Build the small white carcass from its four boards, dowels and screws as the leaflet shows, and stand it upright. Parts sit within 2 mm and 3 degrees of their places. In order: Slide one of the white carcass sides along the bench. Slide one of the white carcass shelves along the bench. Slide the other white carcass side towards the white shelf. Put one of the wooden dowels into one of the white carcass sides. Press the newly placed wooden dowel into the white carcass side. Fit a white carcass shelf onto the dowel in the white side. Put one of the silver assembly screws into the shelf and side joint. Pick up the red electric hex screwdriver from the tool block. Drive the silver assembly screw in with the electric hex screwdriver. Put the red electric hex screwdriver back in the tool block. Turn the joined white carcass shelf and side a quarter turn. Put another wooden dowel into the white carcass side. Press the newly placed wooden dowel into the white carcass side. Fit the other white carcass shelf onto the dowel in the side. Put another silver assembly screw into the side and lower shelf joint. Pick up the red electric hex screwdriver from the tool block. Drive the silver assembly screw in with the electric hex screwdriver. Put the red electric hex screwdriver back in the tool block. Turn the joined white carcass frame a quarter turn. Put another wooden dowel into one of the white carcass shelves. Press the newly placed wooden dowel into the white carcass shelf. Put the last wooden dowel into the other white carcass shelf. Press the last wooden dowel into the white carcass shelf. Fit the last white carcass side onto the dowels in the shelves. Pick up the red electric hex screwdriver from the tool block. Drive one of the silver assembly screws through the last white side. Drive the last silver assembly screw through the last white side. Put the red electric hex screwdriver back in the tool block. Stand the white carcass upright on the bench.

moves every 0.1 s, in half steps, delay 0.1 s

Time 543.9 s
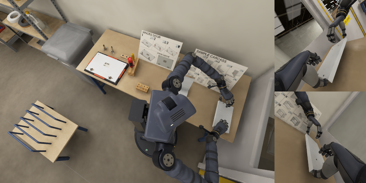C566 R627802302534590529567456559060t515508625i521583625m504583625r487583622l472586609e571747200 L648801346517590459468545584060t515492624i521417625m504417626r487417622l472415609e573734420

R533448491t507520498e517450496 L528450475t511483499
R537452488 L534454475
R542456487 L539458474t511483498
R546464486t506519498 L539464470t511483498
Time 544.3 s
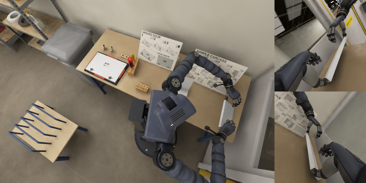C566 R634792298534590529567455559058t515511625i521583625m504583625r487583622l472586609e574736198 L656791343517590459468545584058t515491624i521417625m504417626r487417622l472415609e577730418

R548468486t506518498 L542468468
R546472488 L542474466
R546478488 L540480468
R541486489 L535486469
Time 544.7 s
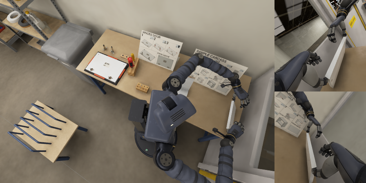C566 R644786293534590529567455559057t515511625i521583625m504583625r487583622l472586609e576728198 L666785339517590459468545584057t515489624i521417625m504417626r487417622l472415609e584729412

R537490492 L533490470
R534492493t505517498 L528494473
R529494496 L524496475
R523494499 L517496477t510485499
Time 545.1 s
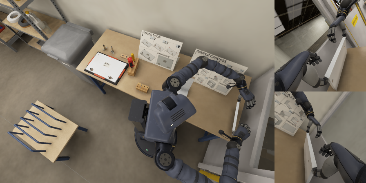C566 R652785290534590529567455559057t515511625i521583625m504583625r487583622l472586609e577724199 L674784336517590459468544584056t516489624i521417625m504417626r487417622l472415609e590730405

R516496501 L511496480
R509496506 L506496483
R505496507
L497498485
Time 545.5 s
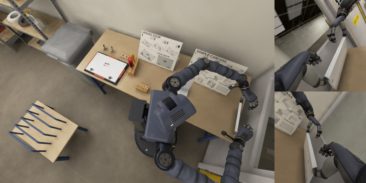C566 R655785289534589529567455559057t515511624i521583625m504583625r487583622l472586609e578723200 L677784335517590459468544584056t515489624i521417625m504417626r487417622l472415609e593731402

R500496508t506516498
Lt509486499
hold
L494496489
R500486508 L494490489
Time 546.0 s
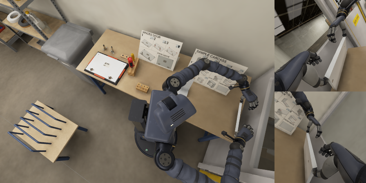C566 R656785288534589529567455559057t515511624i521583625m504583625r487583622l472586609e578723200 L677784334517590459468545584057t515489624i521417625m504417626r487417622l472415609e593731401

R500480508502500500500 L496484489
R500484508505500507500 L497486487500500508500
R503492507509500514500 L499494487505500515500
R505496505511500517500 L501500486506500520500
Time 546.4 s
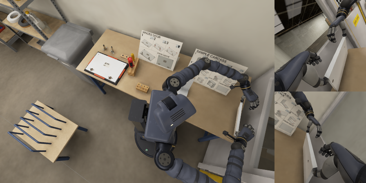C566 R656783288530590530569457558057t515511624i521583625m504583625r487583622l472586609e579720201 L677782334514591460466542584056t515489625i521417625m504417626r487417622l472415609e594729401

R507498506509500516500 L501502486506500520500
R505498507509500516500 L501500486504500517500
R502496509509500514500 L499498487505500515500
R503494507507500508500 L497498487
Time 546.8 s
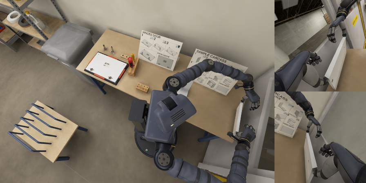C566 R657783288519591536574463556057t515511624i521583625m504583625r487583622l472586609e581712205 L678783334502594465462533586056t515489625i521417625m504417626r487417622l472415609e598727396

L497498487499498504500
R500494508502500500500t507515498 Lt509487499
Lt509487498
hold
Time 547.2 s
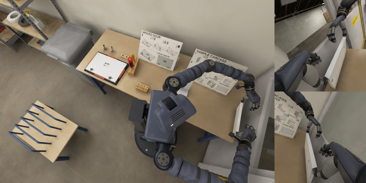C566 R657783288517592537575464556057t515511624i521583625m504583625r487583622l472586609e582710207 L678783334500594466460531586056t515489625i521417625m504417626r487417622l472415609e599726394

Rt507516499
L494496489
Lt508488499
R498500508 L494502489
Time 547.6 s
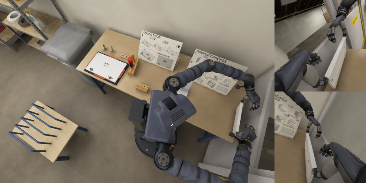C566 R657783288517592537575464556058t515510624i521583625m504583625r487583622l472586609e582710207 L678783334500594466460531586056t515489624i521417625m504417626r487417622l472415609e599726394

R498510508 L494512489
R500510508 L496514489
R500504508
R505504505t505516499 L501504486t510488500
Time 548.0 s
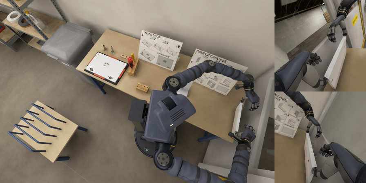C566 R656784288517592537575464556057t516511624i521583625m504583625r487583622l472586609e582711207 L678785334500594466460531586056t514489624i521417625m504417626r487417622l472415609e599727394

R514502503 L508502481
R523502499t504515499 L517502479
R527502498 L522502476
R531504497t504514499 L524504475
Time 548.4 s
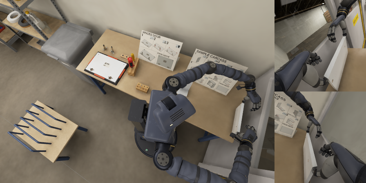C566 R659784287516592537575464556056t516512624i521583625m504583625r487583622l472586609e583710209 L681785333500594466460531586056t514489624i521417625m504417626r487417622l472415609e601728390

R532504495 L526504473t511489499
R529504496t503513499 L524504475
R525504499 L522504476
R516502501 L513502480
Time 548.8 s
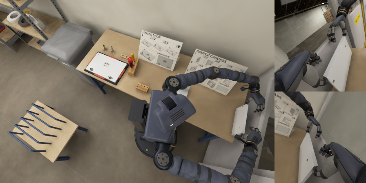C566 R666784284516592537575464556056t516512624i521583625m504583625r487583622l472586609e585709213 L687785330499594466460531587057t514489624i521417625m504417626r487417622l472415609e605729380

Rt503512500 L503502484
R502502509
L497502487498500502500
Rt504512499
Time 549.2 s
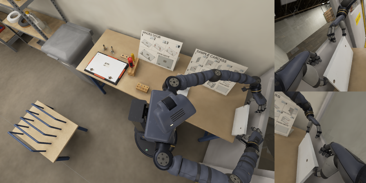C566 R667784283517591537575464556056t514512625i521583625m504583625r487583622l472586609e585709215 L689785330499594466460531587057t515489624i521417625m504417626r487417622l472415609e607730375

Rt505511499
R494502511 L490502490
R478502518 L476502497
R473500519 L473502500
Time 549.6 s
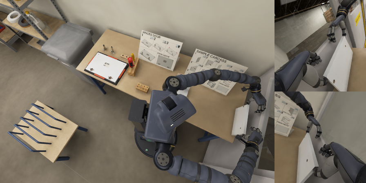C566 R666784284517592537575464556056t514512624i521583625m504583625r487583622l472586609e585709214 L688785330499594467460530587057t515490624i521417625m504417626r487417622l472415609e606730377

R483502511 L484502500t511488500
R496502501t505510500 L497502497
R498502498 L501502496
R498502500 L501502496t508491499
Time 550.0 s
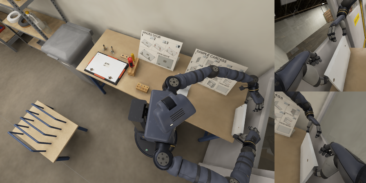C566 R663784284517591537575464556055t515513624i521583625m504583625r487583622l472586609e584709211 L685785332499594466460531587054t518487625i521417625m504417626r487417622l472415609e604729383

R496500499t504507499 L500502498t506492499
R495500497 L500500500t504494499
R495500495t503504500 L502500502
R494500489 L505500507t501497500
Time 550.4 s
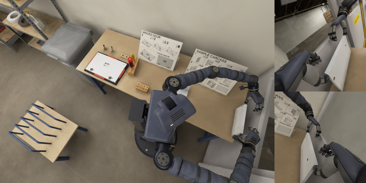C566 R662785283517591537575464556052t517516624i521583625m504583625r487583622l472586609e583710209 L686785332499594466460531586051t521484624i521417625m504417626r487417622l472415609e604729382

R493500484t501501500 L505498513t500499500
R493500486t499497500 L505498513t497502500
Rt497494500 L503500507t494506500
Rt497494500 Lt494507500
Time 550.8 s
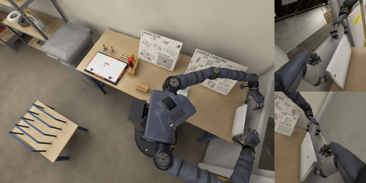C566 R661784281517591538575463555052t518516624i521583625m504583625r487583622l472586609e582710207 L687785335499594465460531586051t520483624i521417625m504417626r487417622l472415609e605730380

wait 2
Rt499499500
hold
R498498500
hold
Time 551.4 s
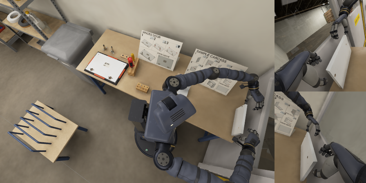C566 R661784281517591538575463555057t515511624i521583625m504583625r487583622l472586609e582710207 L687785335499594465460531586057t515489624i521417625m504417626r487417622l472415609e605730380

hold
hold
R498492498 L502488502
R498484498 L503476505
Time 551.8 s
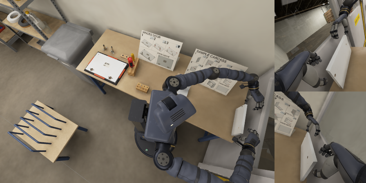C566 R661784281517591538575463555057t515511624i521583625m504583625r487583622l472586609e582710206 L687785335499594465460531586057t515489624i521417625m504417626r487417622l472415609e605730380

R497480495 L501464506
R497478495 L499458504497500497500t500496500i500504500m500504500r500504500l500504500
R497470493 L492458492488498491500t500490500i500505500m500503500
R497466493 L480458479481496486500t500497500i500503500m500503500r500503500
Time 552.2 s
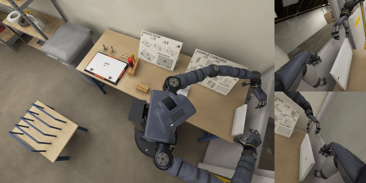C566 R660780280517591538575463555057t515511624i521583625m504583625r487583622l472586609e581706206 L687777336501593464460534585053t515487624i521419625m504419626r487419622l472417609e605727383

R497478497 L473456472476494480500t501488498i500506499m500504499
R498492500 L474456468472492479500t500503500i500499500m500501500
L476456468471488481500e464510553
L478454469473484482500
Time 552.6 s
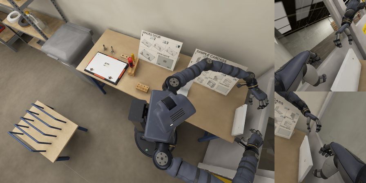C566 R660776279517591537575463555057t515511624i521583625m504583625r487583622l472586609e580701205 L682767328516583447462554575043t515481624i521423625m504422625r487420622l472419609e597727397

L479452473475480484500i500499500
L483450476474476488500
L484452478477472491500
L486456479481470494500
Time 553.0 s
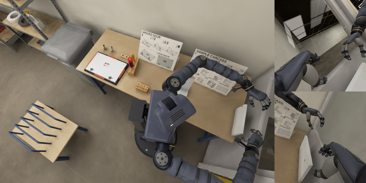C566 R660776279517591538575463555057t515511624i521583625m504583625r487583622l472586609e580701205 L679756322534570437458571556049t515485624i521421625m504422626r487420622l472419609e589730407

L486460479486468499500
L486468481489466504500
L484478480494466507500
L482490480502468511500
